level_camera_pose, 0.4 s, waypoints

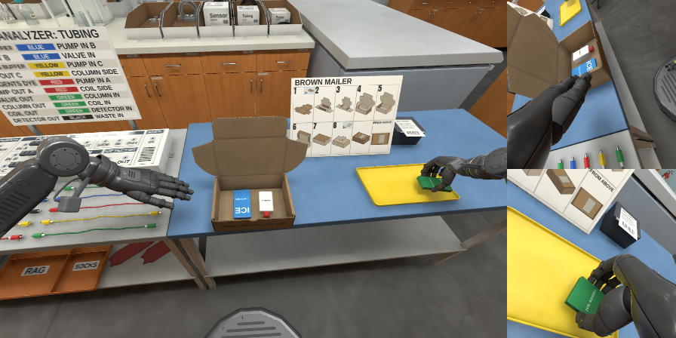R 601 545 439, 0 100 0, 6 0 100, 45, tips 16 17 124, 21 77 125, 4 76 125, -12 74 122, -27 73 109. L -272 474 292, -9 100 -3, -94 -9 -32, 30, tips 55 -104 74, 26 -144 97, 4 -153 102, -18 -145 97, -39 -120 88. Base. Head -3 46. Camera 1397, 0 74 67, 100 0 0
R650636360500600500506500600045t500500500i500500500m500500500r500500500l500500500 L432618323491600497406491468030t500500500i500500500m500500500r500500500l500500500 B500500500 E500500

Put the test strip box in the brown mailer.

R636625357500600500488500599030t501517497i500490498m500496499r500498500 L432618323491600497406491468029t500500501m500501500l499497496 E499500
